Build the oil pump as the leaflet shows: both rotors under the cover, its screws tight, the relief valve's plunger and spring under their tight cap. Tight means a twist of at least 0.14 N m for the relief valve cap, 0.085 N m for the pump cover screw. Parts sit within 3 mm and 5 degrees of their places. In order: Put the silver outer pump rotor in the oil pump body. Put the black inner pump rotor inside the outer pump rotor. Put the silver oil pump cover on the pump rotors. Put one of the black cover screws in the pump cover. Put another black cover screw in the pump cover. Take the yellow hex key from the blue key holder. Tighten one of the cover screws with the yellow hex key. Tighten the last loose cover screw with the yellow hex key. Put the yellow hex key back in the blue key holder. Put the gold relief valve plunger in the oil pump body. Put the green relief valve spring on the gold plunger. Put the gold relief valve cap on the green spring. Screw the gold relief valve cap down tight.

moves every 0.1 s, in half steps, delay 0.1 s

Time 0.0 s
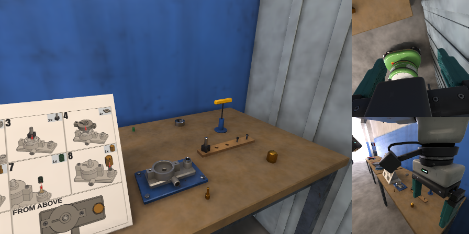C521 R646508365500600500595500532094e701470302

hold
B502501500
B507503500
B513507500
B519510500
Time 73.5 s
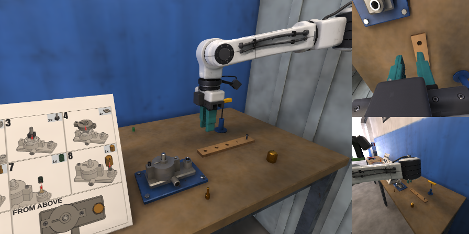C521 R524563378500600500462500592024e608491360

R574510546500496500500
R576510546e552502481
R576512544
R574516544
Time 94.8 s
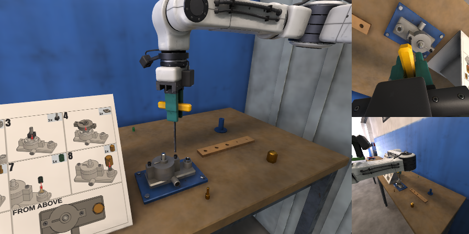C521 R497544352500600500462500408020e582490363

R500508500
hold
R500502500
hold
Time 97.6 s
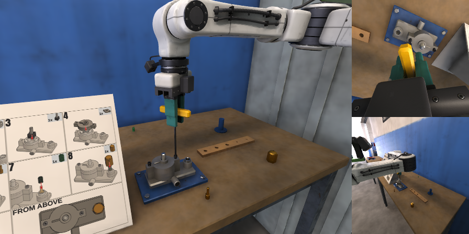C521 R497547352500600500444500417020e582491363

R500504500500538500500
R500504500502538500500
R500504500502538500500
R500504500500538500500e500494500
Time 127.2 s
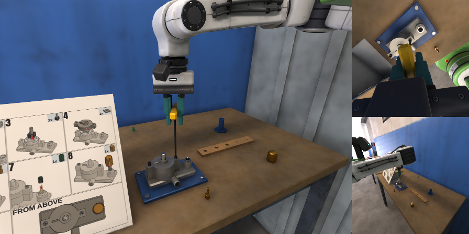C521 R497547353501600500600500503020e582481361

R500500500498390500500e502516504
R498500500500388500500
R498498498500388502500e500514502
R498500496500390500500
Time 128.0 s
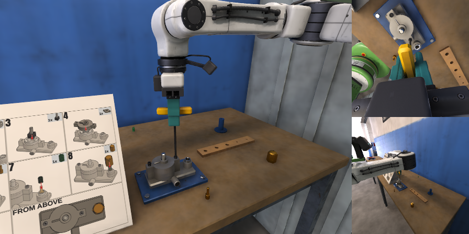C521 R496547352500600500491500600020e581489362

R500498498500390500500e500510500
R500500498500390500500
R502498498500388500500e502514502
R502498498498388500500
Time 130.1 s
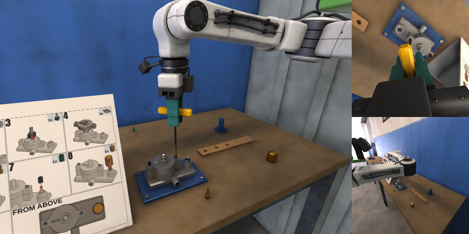C521 R497548352500600499471499404020e582498363

R500504500502502500500
R500502500502520500500
R500502500500542500500
R500502500500566500500
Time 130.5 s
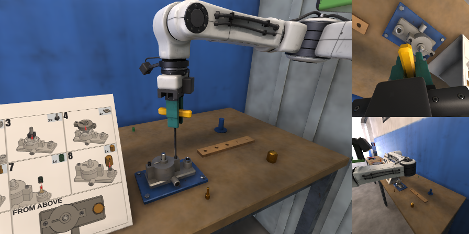C521 R497548352500600500461500408020e582498363

R500502498500586500500e500492500
R500502498500596500500
R500502498500598498500e500486498
R498502500500596498500
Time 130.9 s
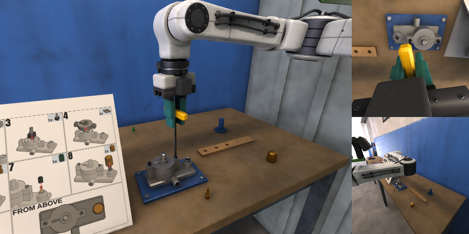C521 R497548352500600499414499448020e582497363

R498502500500596498500
R498502500502598500500e498488500
R498502500502598500500
R498502502500598500500e500488500
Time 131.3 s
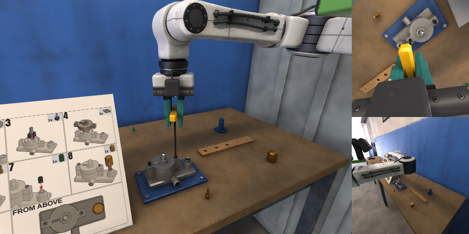C521 R496548351500600500402500517020e582495363

R498502502500596500500
R500502500500596500500e498488498
R500502500500598500500
R500502502500598500500
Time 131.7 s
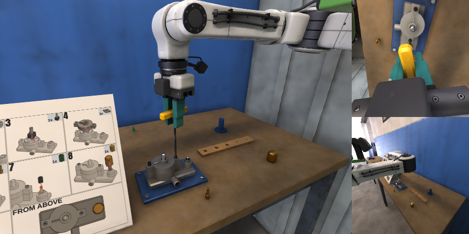C521 R496548352500600500437500578020e581492363

R500502502500596498500e498488500
R500502502500596498500
R500502500500594500500e500484498
R500502500500578500500
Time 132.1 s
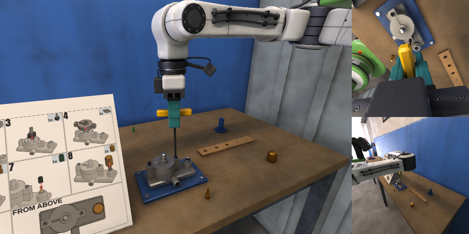C521 R496548352500600500503500600020e581490363

R500502500500556500500
R500502500500530500500
hold
R500502500500502500500
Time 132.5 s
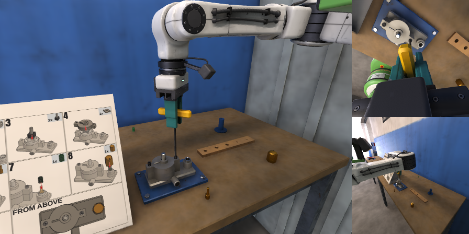C521 R496548352500600500537500593020e581488362

hold
hold
R500502500500514500500
R500502500500530500500e500492498
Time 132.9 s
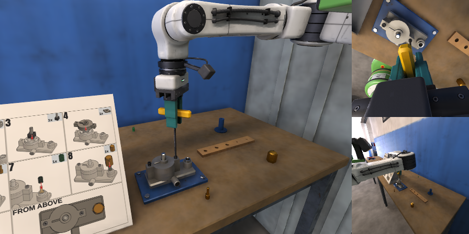C521 R496548352500600500539500592020e581488362

R500502500500536500500
R500502500500534500500
R500502500500522500500
hold
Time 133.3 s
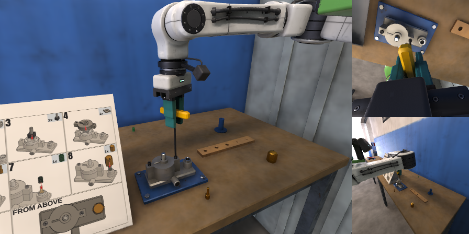C521 R496548352500600500561500580020e581487362

hold
R500502500500514500500
R502502500500530500500
R502502500500536500500
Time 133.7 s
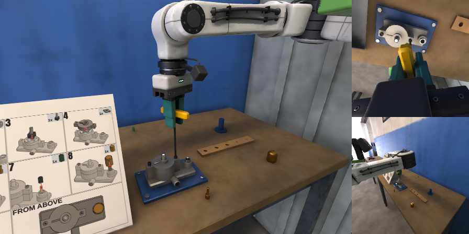C521 R496548352501600500568500574020e581487362

R500500500500534500500e502490500
R500500500500522500500
hold
hold
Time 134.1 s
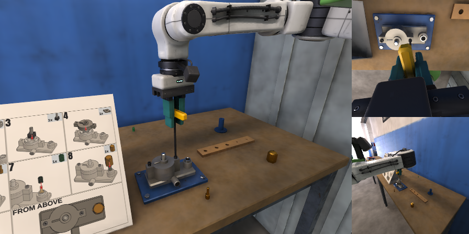C521 R496548352500600500581500559020e581485362

R500502500500514500500
R500502500500530500500
R500502500500538500500
R502502500500536500500
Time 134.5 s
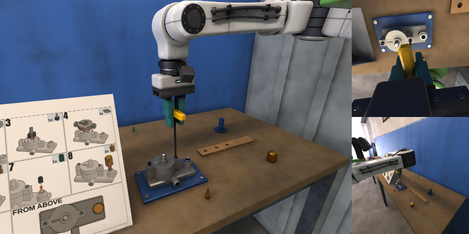C521 R496548353501600500589500546020e581485362

R500502500500522500500
hold
hold
hold
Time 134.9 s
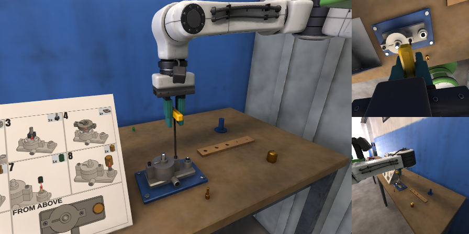C521 R496548353501600500594499534020e581485362

R502502500500514500500e502492498
R502502500500530500500
R502502500500538500500
R500502500500536500500
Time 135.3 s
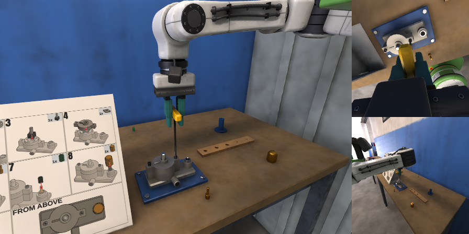C521 R496548353500600500598500520020e582483361

R500502500500522500500
hold
hold
R500502500500516500500
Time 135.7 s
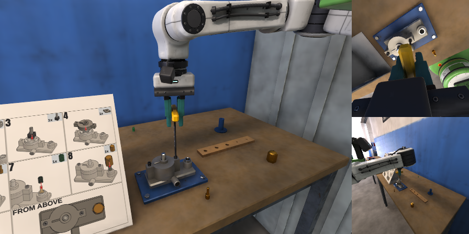C521 R496548353501600500600500507020e582483361

R502502500500530500500e502490498
R502502500500536500500
R502502500500536500500
R500502500500524500500
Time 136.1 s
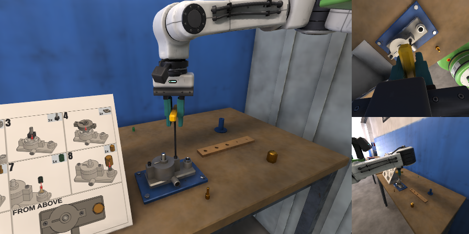C521 R497548353500600499599500486020e582482361

hold
hold
R500502500500506500500
R500502498500512500500
